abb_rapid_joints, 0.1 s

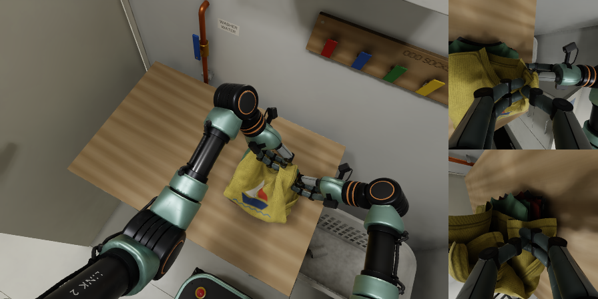R joints 30 -9 54 37 -82 89, 570 7 873, 1 70 -71, 1 -71 -70, 0, tips 0 2 141, 12 1 144, -12 2 144. L joints 29 -3 77 36 -101 99, 568 74 962, 1 -61 -79, -1 -79 61, 0, tips 0 5 142, 12 -7 144, -12 -7 145. Torso joints 811. Base. Camera 275 97 1608, 36 18 -91, 48 -88 2
T_ROB_R: MoveAbsJ [30.3,-8.6,53.7,37.3,-81.9,89.0], vmax, fine, tool0;
T_ROB_R: g_MoveTo 0.0;
T_ROB_R: Set_thumb [0.0,2.0,141.2];
T_ROB_R: Set_index [11.5,1.2,144.4];
T_ROB_R: Set_middle [-11.5,1.7,144.3];
T_ROB_L: MoveAbsJ [28.7,-2.8,76.7,36.0,-101.0,99.5], vmax, fine, tool0;
T_ROB_L: g_MoveTo 0.0;
T_ROB_L: Set_thumb [0.0,5.2,142.5];
T_ROB_L: Set_index [11.5,-7.2,144.4];
T_ROB_L: Set_middle [-11.5,-6.8,144.7];
Set_torso [811.0];
Set_base [0.0,0.0,0.0];

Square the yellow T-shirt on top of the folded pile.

T_ROB_R: MoveAbsJ [30.7,-9.4,52.9,36.8,-81.2,89.1], vmax, fine, tool0;
T_ROB_R: Set_thumb [0.0,22.0,128.2];
T_ROB_R: Set_index [11.5,-16.3,134.4];
T_ROB_R: Set_middle [-11.5,-16.3,134.3];
T_ROB_L: Set_thumb [0.0,-16.5,129.2];
T_ROB_L: Set_index [11.5,10.2,135.4];
T_ROB_L: Set_middle [-11.5,11.1,135.5];
Set_base [0.0,0.1,0.0];
